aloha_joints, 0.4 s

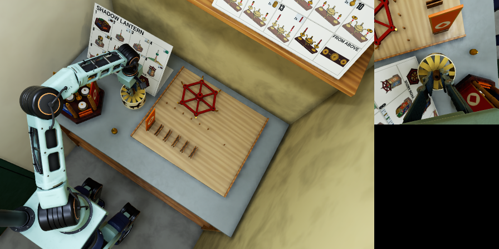R joints -43 51 -50 82 41 66 77, 589 130 146, 0 0 -100, -100 0 0, 20. Torso joints 379. Base. Camera 156 -275 1321, 34 9 -93, 53 -84 12
[-0.752, 0.888, -0.872, 1.426, 0.707, 1.158, 1.352, 0.15, 0.379, 0.000, 0.000, 0.000]

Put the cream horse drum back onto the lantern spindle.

[-0.813, 0.772, -0.956, 1.317, 0.620, 1.367, 1.446, 0.00, 0.379, 0.000, 0.000, 0.000]
